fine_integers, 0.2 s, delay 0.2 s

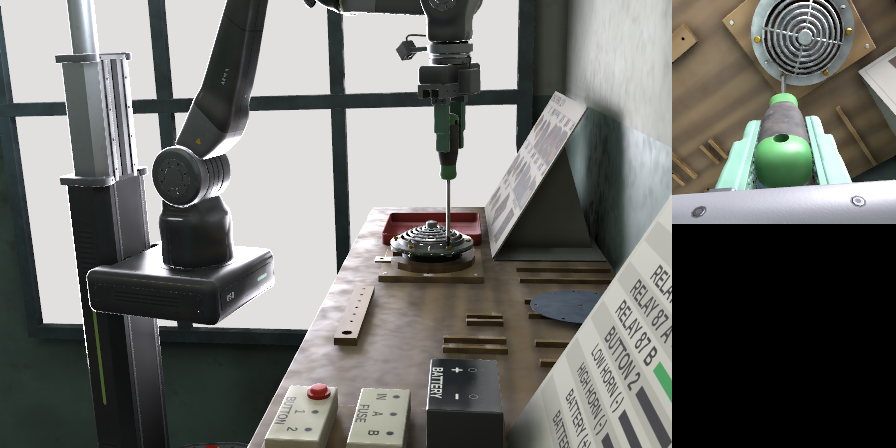R 608 -96 224, 0 0 -100, 30 95 0, 31. Base. Camera 893 -1253 378, -38 90 -23, 92 38 -4
60807,-9590,22381,-4731,-31023,-71,3141,0,0,0

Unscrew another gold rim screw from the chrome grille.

60694,-9805,23051,-13730,-28273,36,2141,8,-7,0
